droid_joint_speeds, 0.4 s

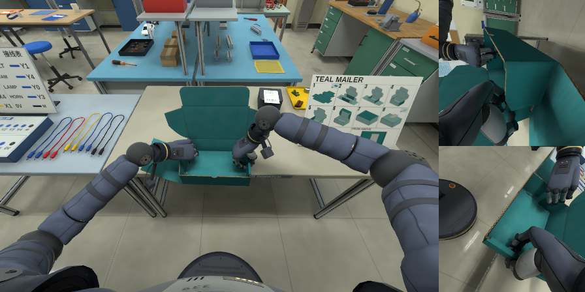R joints 66 33 -77 98 77 -78 -27, 479 -92 52, 0 -36 -93, 1 93 -36, 6, tips 16 39 122, 23 61 124, 6 60 122, -11 43 56, -22 42 51. L joints 17 40 -31 113 53 -48 -72, 538 144 49, 73 0 -68, 2 100 2, 0, tips 17 -36 106, 19 -50 108, 6 -45 63, -10 -43 56, -22 -42 51. Torso joints 680. Base. Head 2 50. Camera 126 4 586, 64 3 -77, 4 -100 0

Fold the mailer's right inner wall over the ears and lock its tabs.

[-0.25, 0.28, 0.28, 0.07, 0.34, 0.39, -0.40, 1.00, 0.000, -0.005, 0.006, 0.002, 0.005, 0.004, 0.000, 0.002, 0.003, 0.000, 0.000, 0.000, 0.000, 0.000, 0.000, 0.00, 0.00, 0.00, 0.00, 0.00, 0.00, 0.00, 1.00, 0.000, 0.000, 0.000, 0.000, 0.000, 0.000, 0.000, 0.000, 0.000, 0.000, 0.000, 0.000, 0.000, 0.000, 0.000, 0.000, 0.000, 0.000, 0.000, 0.00, 0.00]
